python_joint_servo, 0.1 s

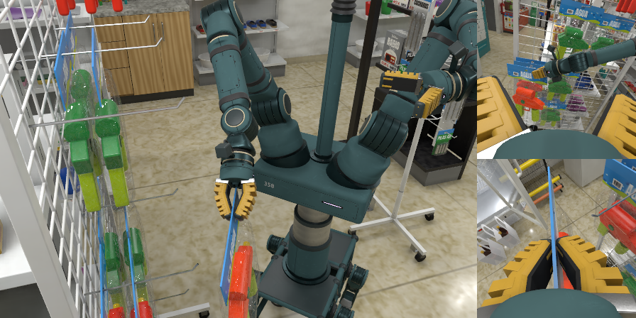R joints -9 24 15 108 85 -14 82, 631 -2 1250, 75 34 -57, 35 -93 -10, 0. L joints 6 -31 -11 130 68 59 79, 359 220 1446, 67 -74 -7, -74 -67 5, 87. Torso joints 197. Camera 1163 294 1789, -73 -39 -56, -47 88 0
right.servo_j([-0.162, 0.425, 0.255, 1.890, 1.483, -0.246, 1.431])
right.gripper.move(0.000)
left.servo_j([0.111, -0.543, -0.200, 2.264, 1.181, 1.037, 1.381])
left.gripper.move(0.087)
torso.move(0.197)

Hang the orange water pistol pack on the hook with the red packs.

right.servo_j([-0.017, 0.484, 0.311, 1.897, 1.179, -0.114, 1.598])
left.servo_j([0.111, -0.543, -0.199, 2.264, 1.181, 1.035, 1.381])
